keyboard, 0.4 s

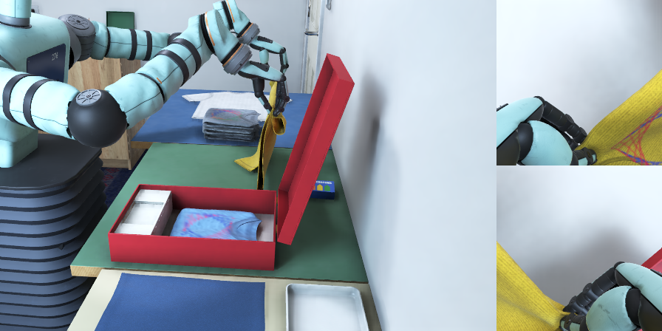R 60 289 913, 21 98 -2, 98 -21 -7, 0, tips 15 32 104, 18 43 106, 6 41 104. L 82 290 1208, 22 98 -1, -97 22 7, 0, tips 14 -34 103, 17 -47 105, 3 -41 104. Base. Camera 512, 1 41 91, 100 -2 0

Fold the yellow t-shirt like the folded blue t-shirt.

R> d19 r35 s3 l4 L> d19 r36 s2 l4
